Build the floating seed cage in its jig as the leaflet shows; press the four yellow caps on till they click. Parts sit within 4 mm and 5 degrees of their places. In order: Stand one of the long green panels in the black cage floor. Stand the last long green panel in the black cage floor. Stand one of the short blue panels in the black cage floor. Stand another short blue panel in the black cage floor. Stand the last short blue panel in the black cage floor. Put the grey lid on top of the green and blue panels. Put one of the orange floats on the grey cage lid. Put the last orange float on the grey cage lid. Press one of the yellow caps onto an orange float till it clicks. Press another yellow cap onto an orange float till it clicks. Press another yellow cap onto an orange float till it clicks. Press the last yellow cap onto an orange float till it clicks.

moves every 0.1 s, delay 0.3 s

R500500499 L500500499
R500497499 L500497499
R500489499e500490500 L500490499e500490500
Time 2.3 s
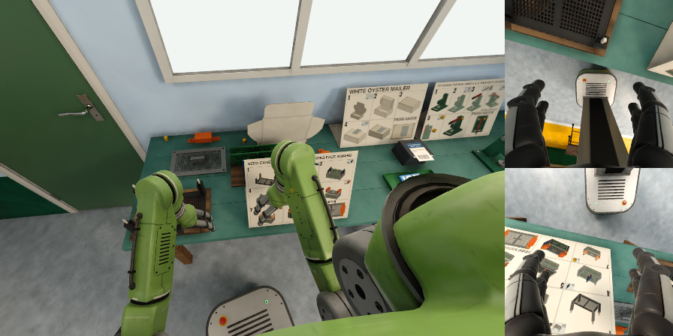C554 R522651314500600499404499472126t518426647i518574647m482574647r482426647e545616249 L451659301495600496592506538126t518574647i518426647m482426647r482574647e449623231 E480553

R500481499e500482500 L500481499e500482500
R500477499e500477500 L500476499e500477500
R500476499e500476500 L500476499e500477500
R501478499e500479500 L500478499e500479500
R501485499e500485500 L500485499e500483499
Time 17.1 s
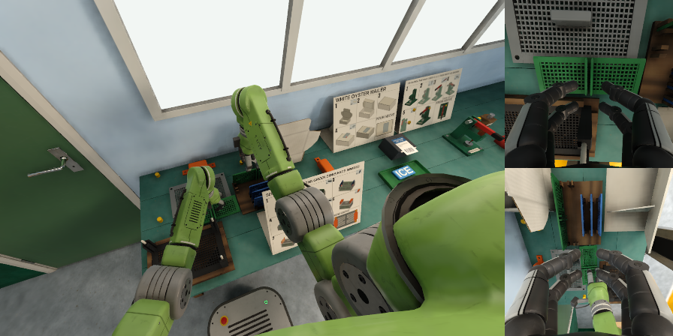C554 R501645360501600500527499404022t518481647i518519646m482519647r482481647e527604292 L458700339490599505592507538035t518526647i518475646m482475646r482525646e452632259 E480553

L499500499
hold
hold
hold
hold
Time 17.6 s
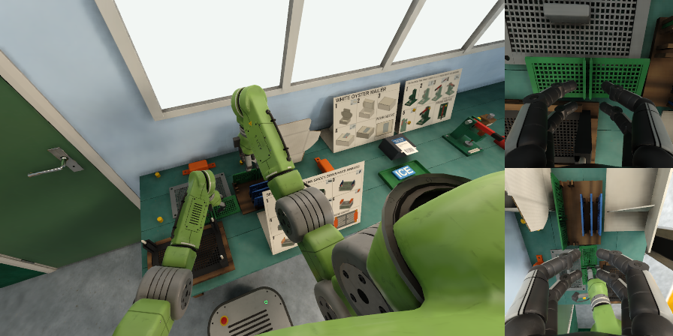C554 R501645360501600500527499404022t518481647i518519646m482519647r482481647e527604292 L458702339491599506592506539035t518526647i518474646m482474646r482526646e452633259 E480553

hold
hold
R499499498 L499499498
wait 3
L499503500t500498500i500501500m500501500r500499500
L499507501t500493498i500509498m500509498r500491498
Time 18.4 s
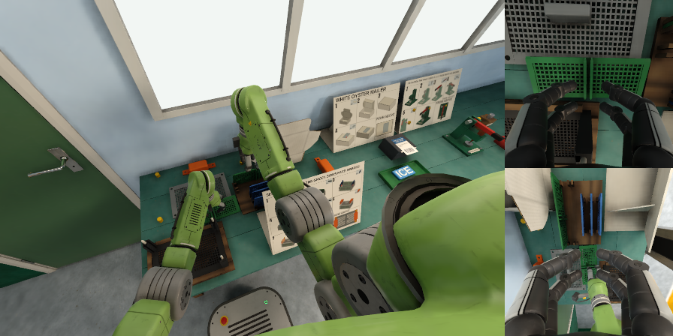C554 R501645360501600500527499404022t518481647i518519646m482519647r482481647e527604292 L458702339491599507592506539035t518526647i518474646m482474646r482526646e452633259 E480553

L498514502t500497500i500502500m500502500r500498500
L497518503499499500500t500495499i500506499m500506499r500494499
L497516502t500502501i500498501m500498501r500502501
L499511501
L500508500r500502501
L500507499t500501500
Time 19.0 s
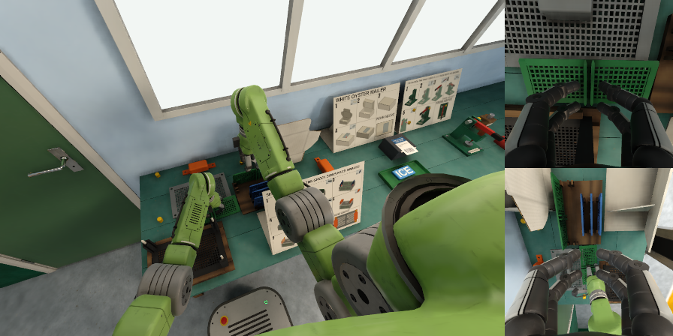C554 R501645360501600500527499404022t518481647i518519646m482519647r482481647e527604292 L457708341490599505592507539025t518520646i518479646m482479646r482521646e452633263 E480553

L499505499
L499503499
L500501499
hold
L500500499
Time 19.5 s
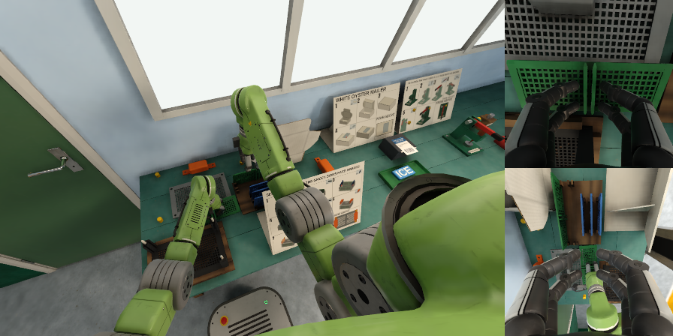C554 R501645360501600500527499404022t518481647i518519646m482519647r482481647e527604292 L457713341490599505592507539029t518523647i518478646m482478646r482523647e452634263 E480553

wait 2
Lt500495500i500505500m500505500r500495500
L499501499t500490500i500510500m500510500
Lt500495500i500505500m500505500
Lt500495500i500505500m500505500r500495500
L500499499t500501500i500504500m500504500r500495500
L500497499r500495500
